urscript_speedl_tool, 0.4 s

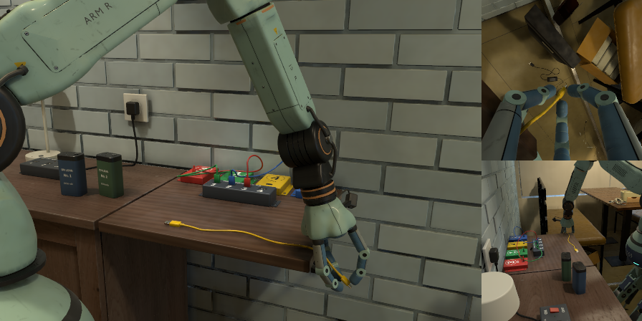R 187 395 664, 30 95 -13, 25 -20 -95, 20, tips 0 -18 146, 16 9 147, -15 9 147. Base. Camera 1159, 0 26 97, 100 -1 0

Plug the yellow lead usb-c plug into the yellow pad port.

speedl(in_tool([0.000, 0.000, 0.000, 0.00, 0.00, 0.00]), a=5)
rq_move(245)
set_thumb([0.000, 0.011, 0.000])
set_index([-0.009, -0.008, 0.000])
set_middle([0.009, -0.005, -0.001])
set_base([0.000, 0.000, 0.000])
